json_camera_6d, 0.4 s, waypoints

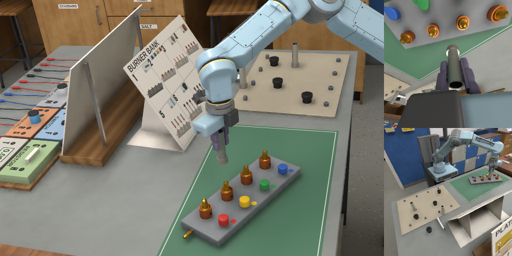R 77 30 1294, 11 85 52, -68 45 -58, 22. Base. Camera 860, -11 -85 -52
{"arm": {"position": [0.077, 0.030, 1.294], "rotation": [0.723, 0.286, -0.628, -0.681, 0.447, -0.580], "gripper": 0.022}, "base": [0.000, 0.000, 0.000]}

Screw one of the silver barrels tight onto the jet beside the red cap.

{"arm": {"position": [0.040, 0.074, 1.229], "rotation": [0.877, 0.162, -0.453, -0.468, 0.506, -0.725], "gripper": 0.012}, "base": [0.000, 0.000, 0.000]}
